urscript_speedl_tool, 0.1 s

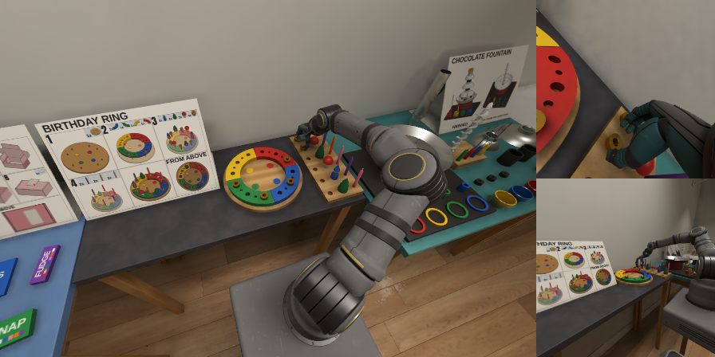R 136 569 638, 0 100 0, -32 0 95, 38, tips 13 14 105, 18 65 106, 3 65 105. Base. Camera 617, 0 78 63, 100 0 0

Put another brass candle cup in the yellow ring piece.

speedl(in_tool([-0.005, 0.002, 0.041, 0.00, 0.00, 0.00]), a=5)
rq_move(134)
set_thumb([0.000, 0.000, 0.000])
set_index([0.000, 0.000, 0.000])
set_middle([0.000, 0.000, 0.000])
set_base([0.000, 0.000, 0.00])
